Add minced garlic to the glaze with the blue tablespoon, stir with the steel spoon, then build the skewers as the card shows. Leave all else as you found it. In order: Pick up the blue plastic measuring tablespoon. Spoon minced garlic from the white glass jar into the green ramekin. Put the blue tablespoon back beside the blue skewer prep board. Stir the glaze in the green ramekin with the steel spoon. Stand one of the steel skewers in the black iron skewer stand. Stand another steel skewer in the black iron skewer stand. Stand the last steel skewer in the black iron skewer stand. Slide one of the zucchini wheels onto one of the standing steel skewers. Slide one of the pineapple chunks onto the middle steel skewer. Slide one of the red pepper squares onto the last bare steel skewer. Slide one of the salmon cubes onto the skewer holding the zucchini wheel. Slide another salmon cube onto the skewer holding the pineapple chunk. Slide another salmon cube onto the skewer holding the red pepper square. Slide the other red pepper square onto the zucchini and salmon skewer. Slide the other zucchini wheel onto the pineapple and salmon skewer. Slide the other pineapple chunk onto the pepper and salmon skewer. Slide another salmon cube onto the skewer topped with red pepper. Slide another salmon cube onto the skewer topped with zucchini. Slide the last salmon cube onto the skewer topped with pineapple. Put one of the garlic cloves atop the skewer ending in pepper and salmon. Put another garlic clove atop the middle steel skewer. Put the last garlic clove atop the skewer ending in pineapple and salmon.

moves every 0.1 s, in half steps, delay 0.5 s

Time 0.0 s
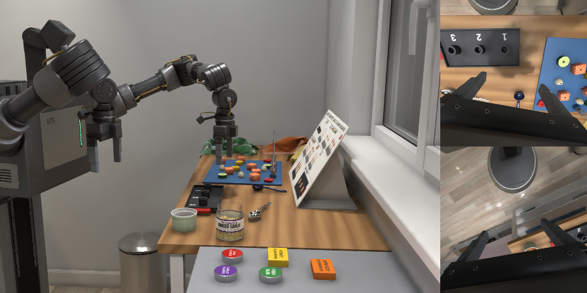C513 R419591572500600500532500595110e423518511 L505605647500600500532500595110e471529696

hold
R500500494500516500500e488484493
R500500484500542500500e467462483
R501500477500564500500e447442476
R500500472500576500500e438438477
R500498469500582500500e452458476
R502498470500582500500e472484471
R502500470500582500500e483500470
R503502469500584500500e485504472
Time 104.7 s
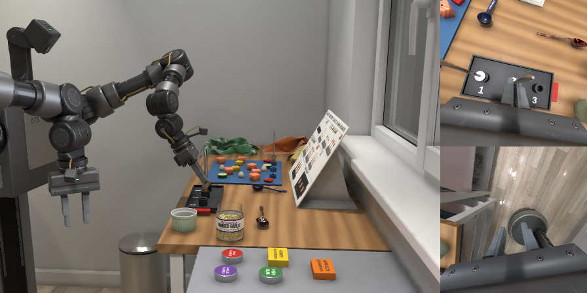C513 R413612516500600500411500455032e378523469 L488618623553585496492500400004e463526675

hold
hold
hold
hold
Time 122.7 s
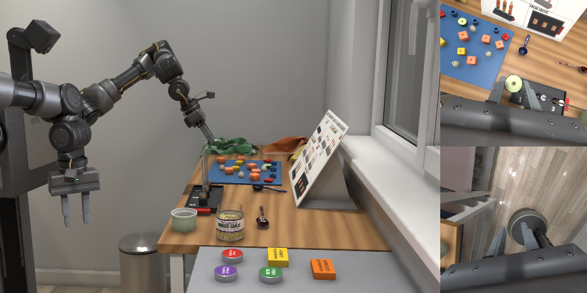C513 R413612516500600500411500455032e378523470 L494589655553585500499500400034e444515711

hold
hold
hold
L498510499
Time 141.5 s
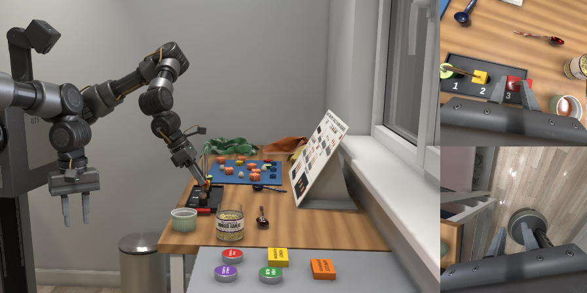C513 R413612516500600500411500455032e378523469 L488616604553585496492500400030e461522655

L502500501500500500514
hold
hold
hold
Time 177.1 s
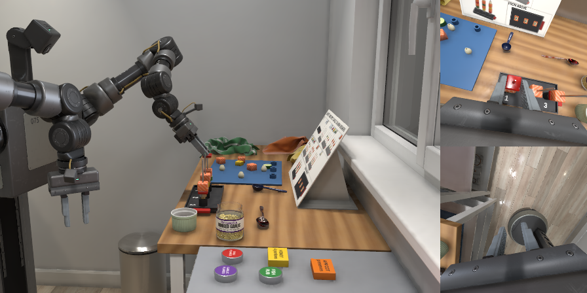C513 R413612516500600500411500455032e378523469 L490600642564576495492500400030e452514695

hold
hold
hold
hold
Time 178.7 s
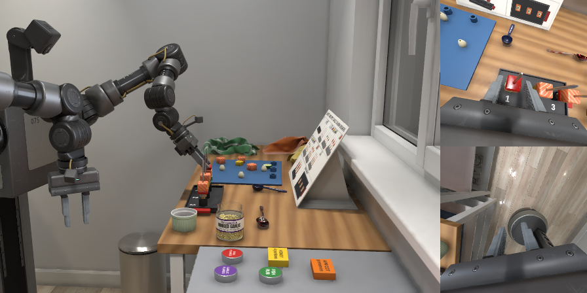C513 R413612516500600500411500455032e378523469 L490609642564576495492500400044e456520693

L521412534500504503500e447474570
L544438560502506504500
L558472583500508506500
L563500590499508504500
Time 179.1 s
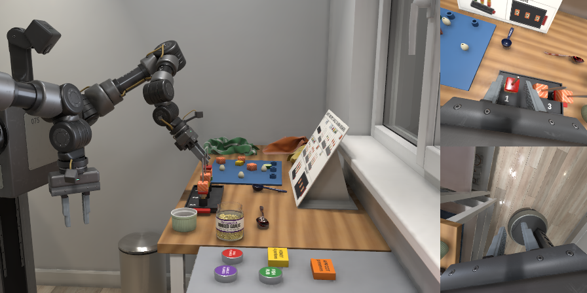C513 R413612516500600500411500455032e378523469 L490600642564576495492500400044e451513697

L563524590500508503500
L560534584502508501505
L560536584503508503500e488576561
L559538586502508504500e489572551
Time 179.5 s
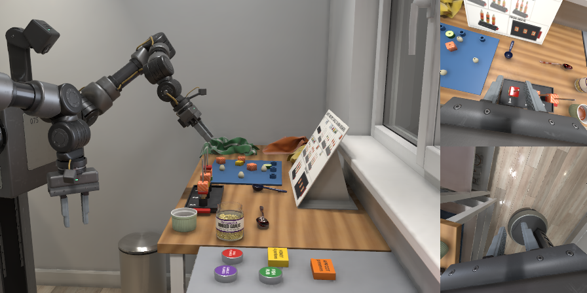C513 R413612516500600500411500455032e378523469 L496584650563577493489501401044e442513714

L559540589502508504497e489564541
L560540587500508503500e490558534
L560538584500508503500e495546522
L560536584500508503500e500536513
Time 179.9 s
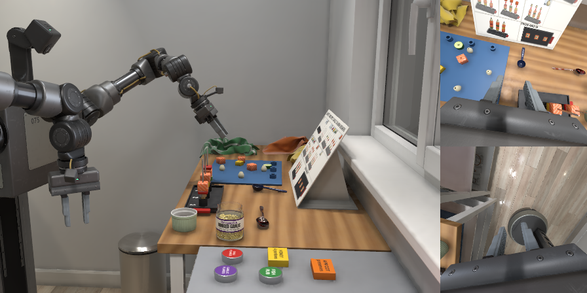C513 R413612516500600500411500455032e378523469 L509589668560579490483500401049e439529730

L560536584503508503500
L560538587503508503500
L560538584500508503500
L560538584500508503505
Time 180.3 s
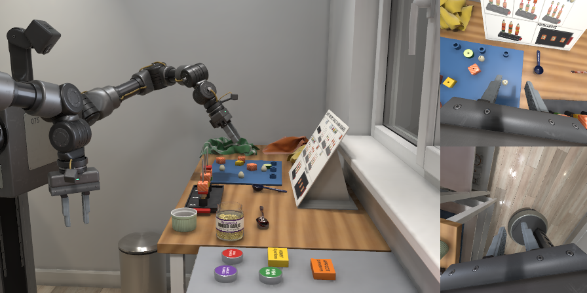C513 R413612516500600500411500455032e378523469 L521597686556582487477500403046e437541737

L560540584502508504500
L559544576503508503500
L547550550502506501497
L533554523
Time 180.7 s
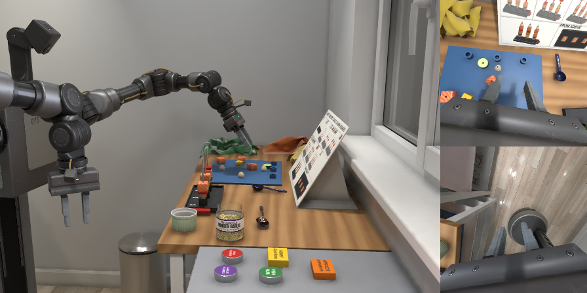C513 R413612516500600500411500455032e378523469 L534605704553583484471500404046e440545735

L518536507
hold
hold
L500498497
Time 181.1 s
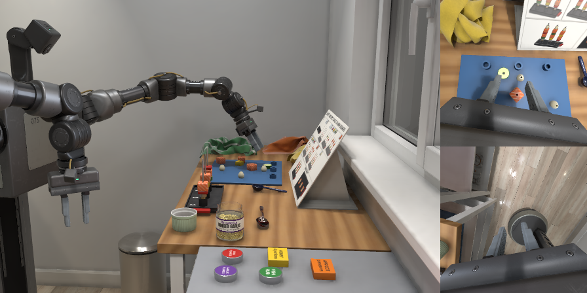C513 R413612516500600500411500455032e378523469 L546613721550585482466500406051e449549726

hold
hold
hold
hold
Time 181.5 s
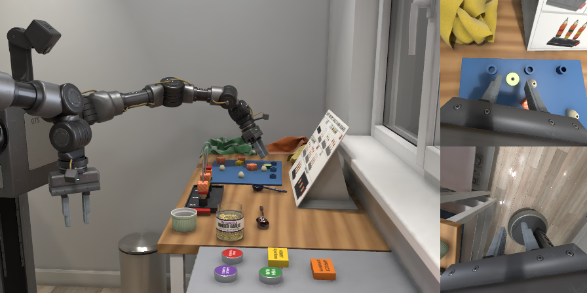C513 R413612516500600500411500455032e378523469 L549620723550585481465500406048e452552723

hold
hold
L505524497
L511546496
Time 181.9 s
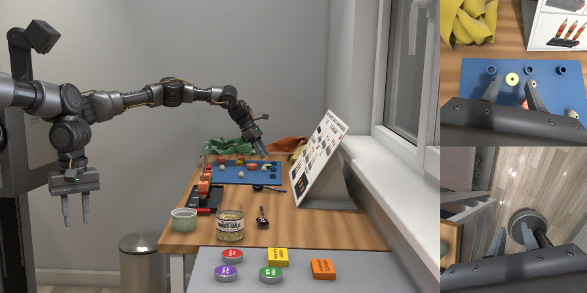C513 R413612516500600500411500455032e378523469 L549620723550585481465500406048e452552723

L514556496
L514546496
L507526498
hold
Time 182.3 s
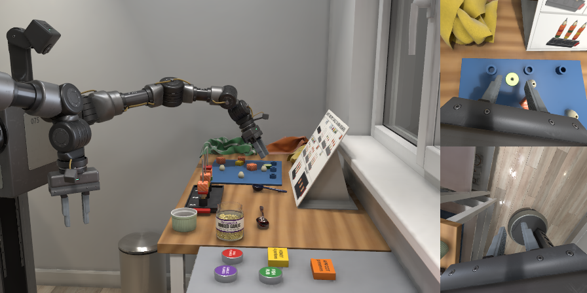C513 R413612516500600500411500455032e378523469 L549620723550585481465500406048e452553723

hold
L497500500500500500482
hold
L500500500
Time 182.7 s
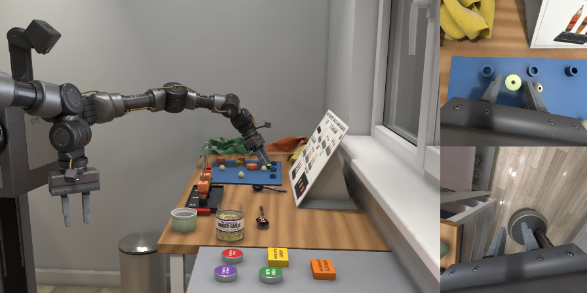C513 R413612516500600500411500455032e378523469 L552630722549585481465500406048e455559719

hold
L500494497
L495470491
L487444478500498500494
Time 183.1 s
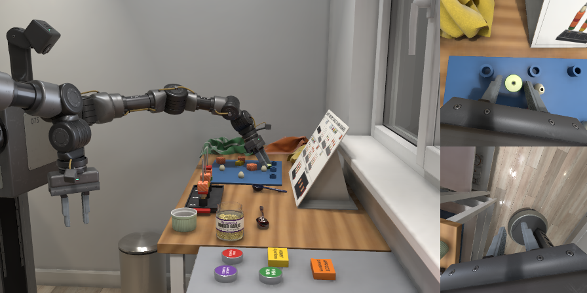C513 R413612516500600500411500455032e378523469 L552630722550585481465500406046e455559720

L469432453500496500500
L453438432500494500500
L447442419500494500500
L447446417500494500500
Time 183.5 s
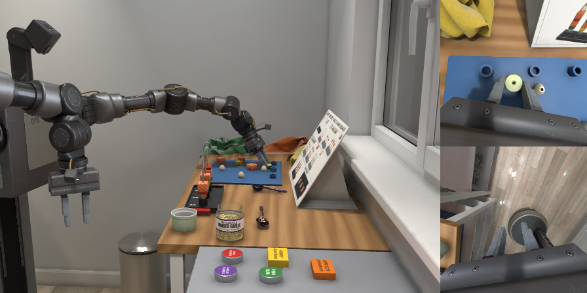C513 R413612516500600500411500455032e378523469 L552630721550585481465500406035e455558720

L449448415499494502500
L449448415499494502500
L447448414499492502500
L444450414500492503500
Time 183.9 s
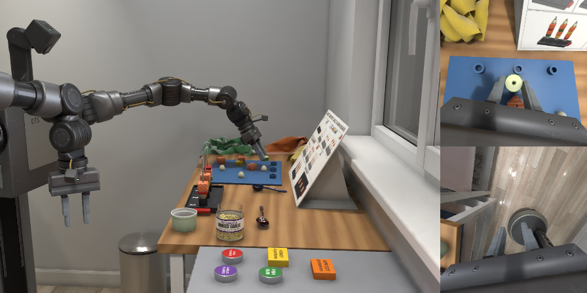C513 R413612516500600500411500455032e378523469 L545617711551585483469500405035e447549729

L444454414500494503500
L445456413500494500500e511462475
L445462410500492500500e514458468
L444466408499492502500e519458459
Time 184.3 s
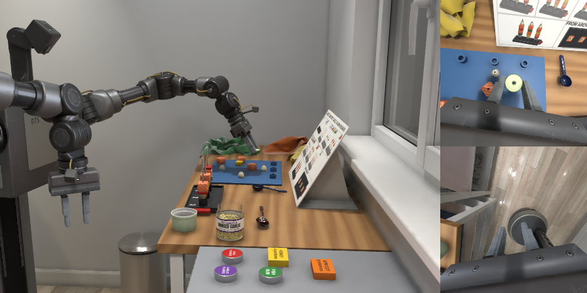C513 R413612516500600500411500455032e378523470 L534606694552584486473500404035e443545732

L442472407500494503500e518450450
L442476407500494503500e519442440
L441482406500492503500e517432430
L439486405499492502500e513430422
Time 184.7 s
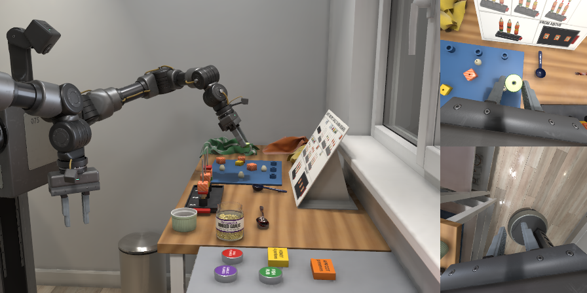C513 R413612516500600500411500455032e378523469 L523596676553584488478500402035e445537727

L441488406500494500500e508428413
L441488409500494500500e504430404
L441488406499492502500e505438400
L441488409499492502500e503450400
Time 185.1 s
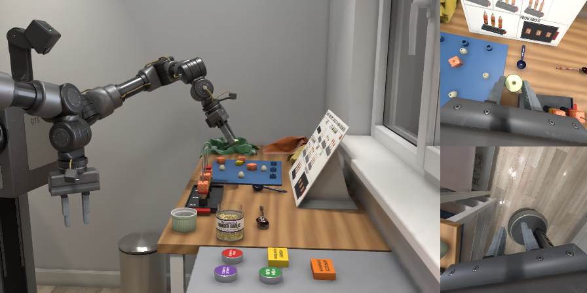C513 R413612516500600500411500455032e378523470 L511591658552585491483500401035e449526716

L451490422e492450407
L462492442500496500500e485456427
L479496469e489474457
L492500491e496494486
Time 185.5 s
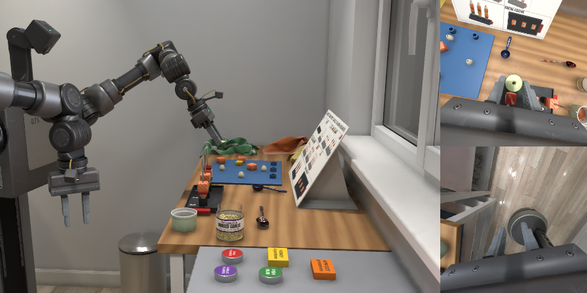C513 R413612516500600500411500455032e378523470 L498588638553584494488500401035e450512697

hold
hold
hold
hold
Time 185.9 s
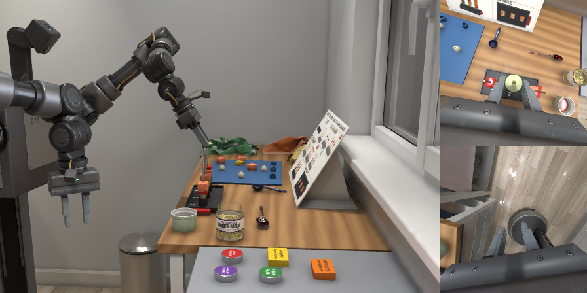C513 R413612516500600500411500455032e378523469 L489586624553585496492500400035e448503681

L498498499
L498498499
hold
hold
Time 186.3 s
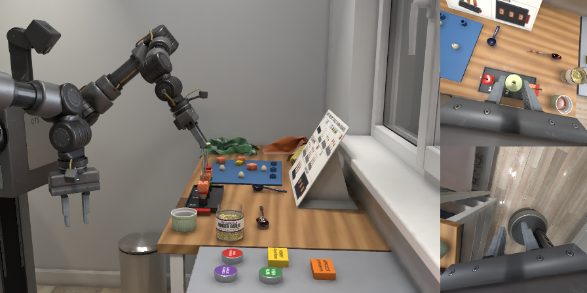C513 R413612516500600500411500455032e378523470 L489586623553585496492500400035e448503681

hold
L500512500
L498522499
L500528500
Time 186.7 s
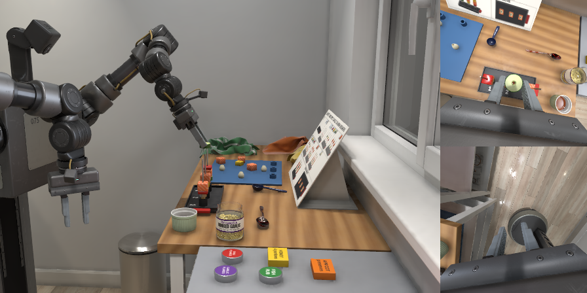C513 R413612516500600500411500455032e378523469 L489586623553585496492500400035e448503681

L499530502
L499540502
L497552500
L500564500
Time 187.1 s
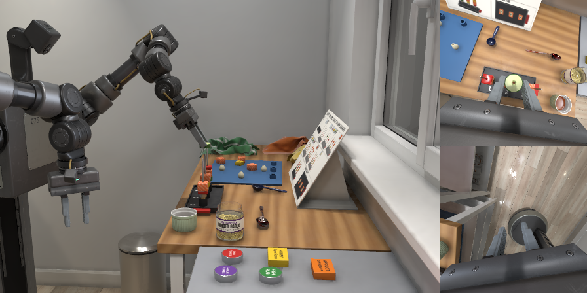C513 R413612516500600500411500455032e378523469 L489587623553585496492500400035e448504681

L500568500
L500554500
L500534500e510516488
L498514499
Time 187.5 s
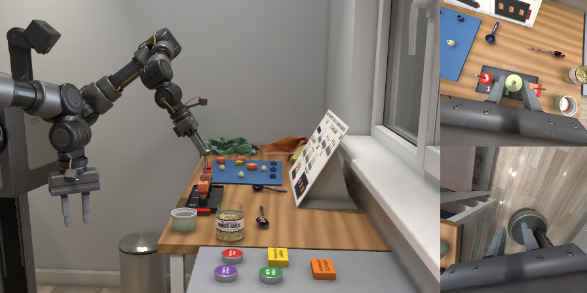C513 R413612516500600500411500455032e378523469 L488594623553585496492500400035e451507680

hold
hold
hold
hold
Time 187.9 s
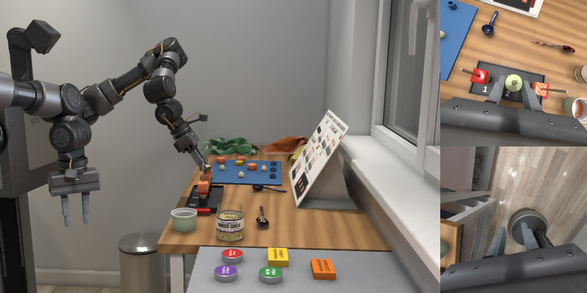C513 R413612516500600500411500455032e378523469 L489607623553585496492500400035e457515676

hold
L500500503
hold
hold
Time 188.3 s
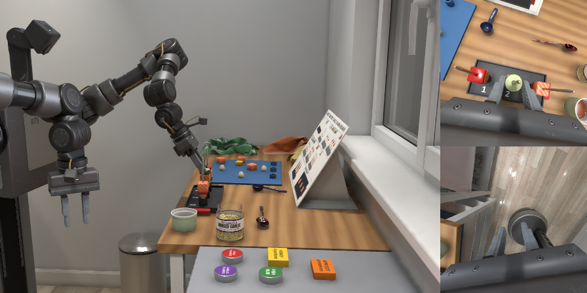C513 R413612516500600500411500455032e378523470 L488608623553585496492500400035e457515675

hold
L500500500500500500515
L500500500500500500513
hold
